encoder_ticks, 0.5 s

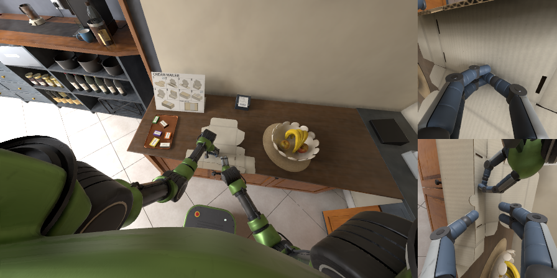R joints -36 -15 104 -5 -75 22, 442 -19 89, 79 21 -58, 56 15 82, 35, tips 0 -24 144, 12 28 146, -12 28 147. L joints -16 14 67 -10 -83 -72, 521 39 15, 0 -50 -86, 0 86 -50, 0, tips 0 -2 143, 12 -3 145, -12 -4 145. Torso joints 779. Base. Camera 97 12 939, 51 9 -86, 18 -98 0
1636,1875,3234,1987,1190,2298,35,0,-24,144,12,28,146,-12,28,147,1861,2207,2807,1940,1102,1226,0,0,-2,143,12,-3,145,-12,-4,145,779,0,0,2048

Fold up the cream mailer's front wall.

1673,1925,3147,1995,1233,2263,37,0,-27,146,12,28,146,-12,28,146,1857,2208,2791,1937,1111,1231,0,0,-1,143,12,-1,144,-12,-2,145,778,0,0,2048
